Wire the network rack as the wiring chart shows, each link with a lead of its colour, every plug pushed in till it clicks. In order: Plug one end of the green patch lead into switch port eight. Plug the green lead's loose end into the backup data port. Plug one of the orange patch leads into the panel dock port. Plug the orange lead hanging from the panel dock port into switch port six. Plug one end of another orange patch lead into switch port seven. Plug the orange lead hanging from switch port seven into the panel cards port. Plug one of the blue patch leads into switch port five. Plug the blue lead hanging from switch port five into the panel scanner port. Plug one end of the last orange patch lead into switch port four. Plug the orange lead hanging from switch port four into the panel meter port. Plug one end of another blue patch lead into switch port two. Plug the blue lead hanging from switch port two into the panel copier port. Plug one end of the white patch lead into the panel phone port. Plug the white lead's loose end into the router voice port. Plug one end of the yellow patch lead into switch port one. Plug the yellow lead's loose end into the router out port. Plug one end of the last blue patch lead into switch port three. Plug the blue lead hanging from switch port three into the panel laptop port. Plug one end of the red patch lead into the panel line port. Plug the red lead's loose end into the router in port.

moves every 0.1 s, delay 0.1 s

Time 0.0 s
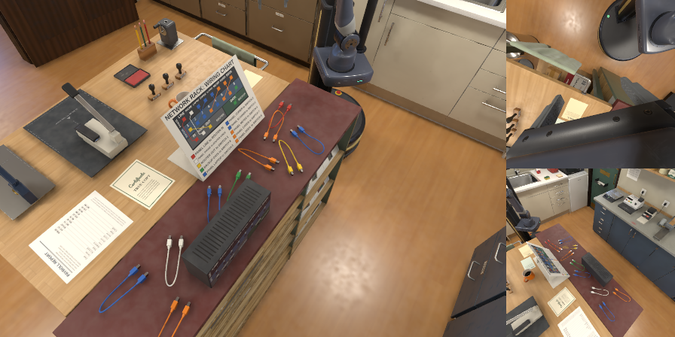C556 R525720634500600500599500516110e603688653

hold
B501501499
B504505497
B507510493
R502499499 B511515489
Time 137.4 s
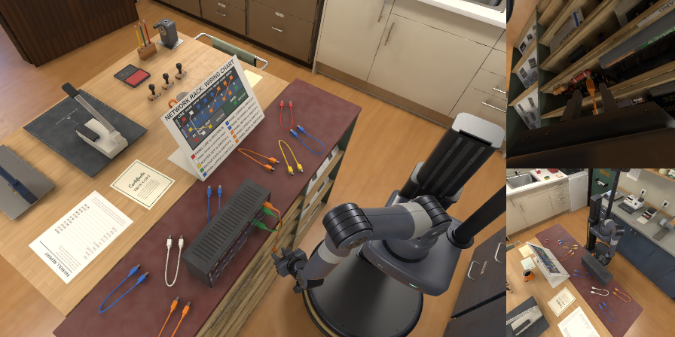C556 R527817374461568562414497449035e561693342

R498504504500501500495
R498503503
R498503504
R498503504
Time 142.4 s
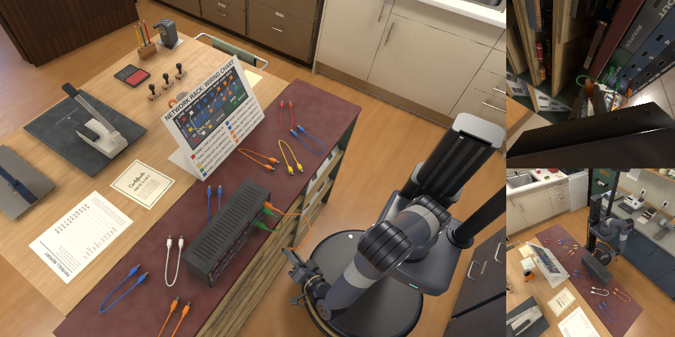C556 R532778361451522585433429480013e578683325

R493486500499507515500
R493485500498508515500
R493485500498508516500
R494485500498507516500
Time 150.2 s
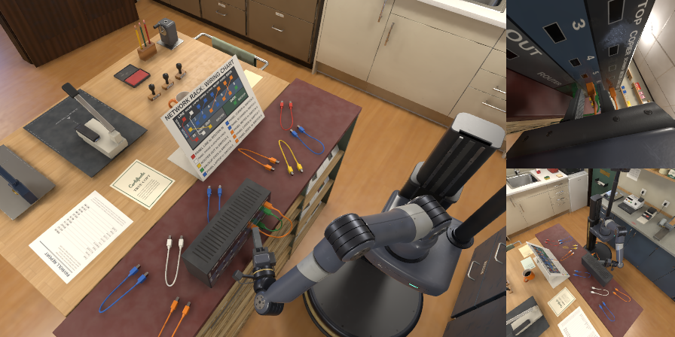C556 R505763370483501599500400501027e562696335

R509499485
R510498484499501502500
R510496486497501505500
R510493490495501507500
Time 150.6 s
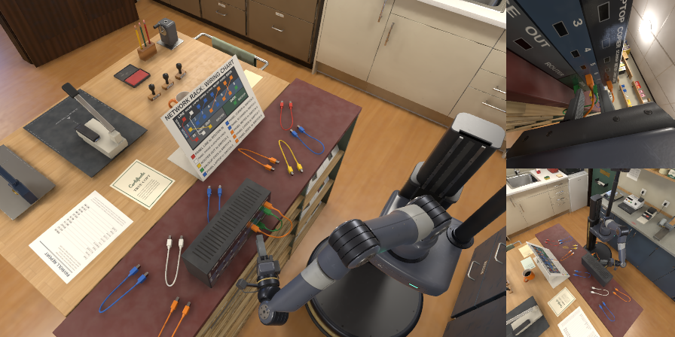C556 R509762364483501599502400502027e564695332

R507490494494502510500
R505488497492503512500
R504488499491503513500
R503488500492503512500
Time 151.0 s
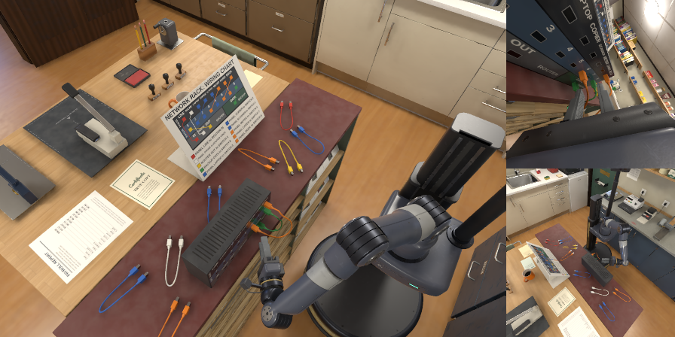C556 R512758361485509599518402512027e568690331

R503488500492503512500
R503489499492503513500
R504489498492504513500
R503489498491504513504
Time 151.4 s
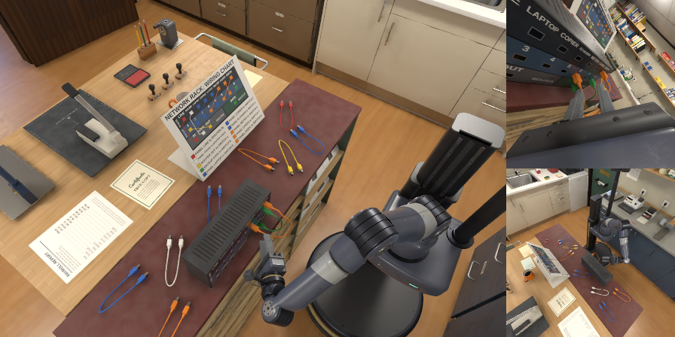C556 R513753360487518597537409522027e572684333

R503489498491504512500
R503488498492504513500
R503488498492504513497
R503489499491505512500
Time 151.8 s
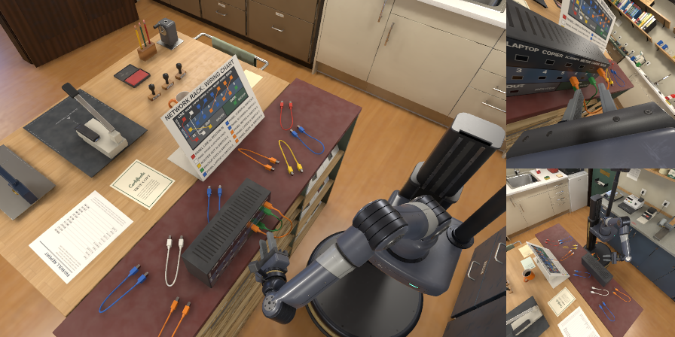C556 R514749359488528595554422530031e576678335

R502490501491505512500
R501490502492506513500
R501491505493507512500
R501491508492508512500
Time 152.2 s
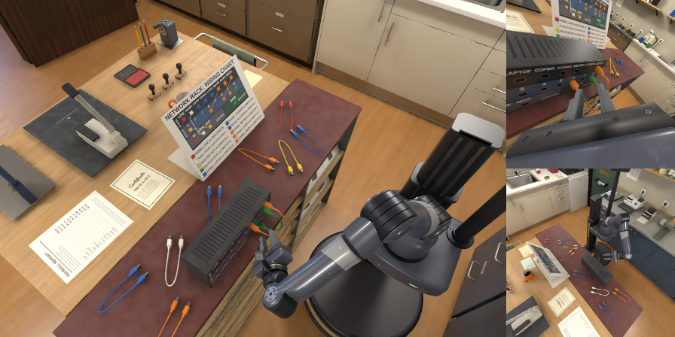C556 R514745359490538592570437534028e579673338

R501493510492508512500
R501494510492508512500
R501494511492509512500
R501493511493509511504
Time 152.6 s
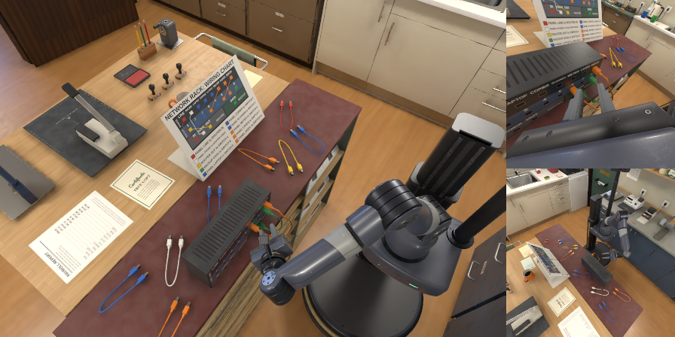C556 R514742363493547588584455531028e582669343

R501493510493510511500
R501493509493510512500
R500493510493510512500
R499493510493510511500
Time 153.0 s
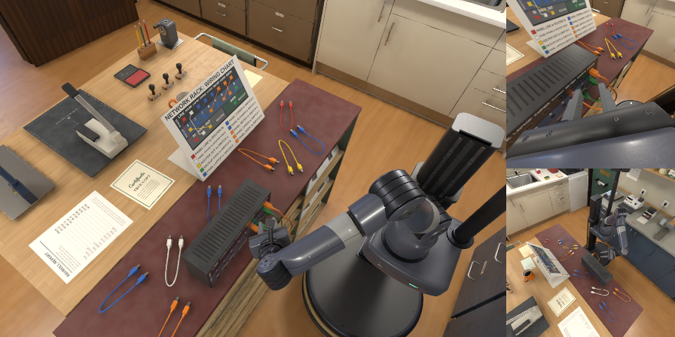C556 R514739368497556583594474521032e584665347

R499493509493510511500
R500493509494510511500
R501493508494509510503
R501494507495508509500
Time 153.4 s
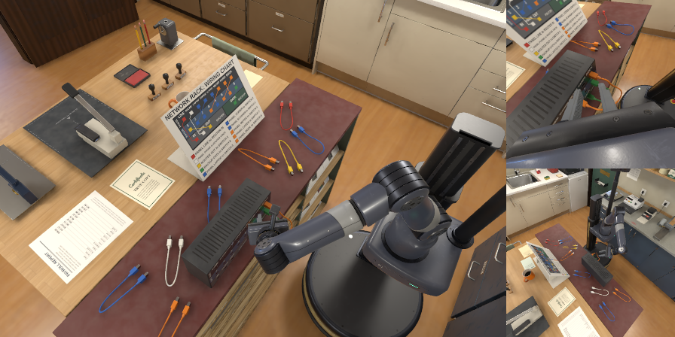C556 R514736371499563577599491508032e586663352

R500495506496506507495
R499497504498503504500
R500499503499501502500
hold
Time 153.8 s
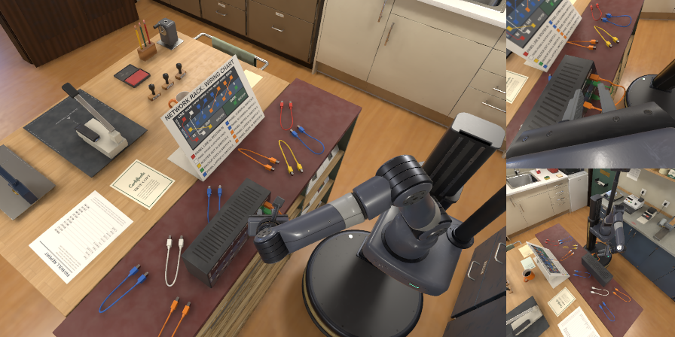C556 R514735373499567574600500501030e588661354

hold
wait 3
B502500500
B510499500
B521498500
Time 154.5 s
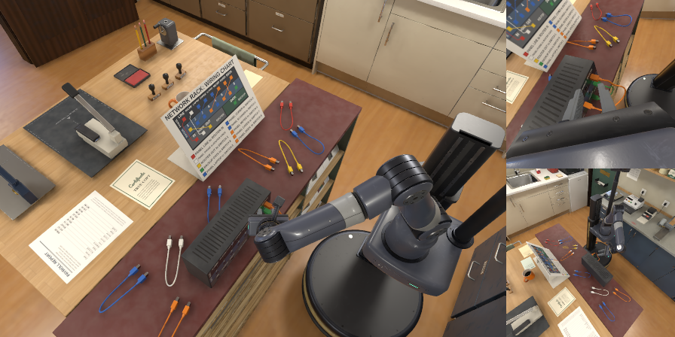C556 R514735374499567574600500501030e588661354

B531497500
R499500498 B540496500
B549495499
B556495499
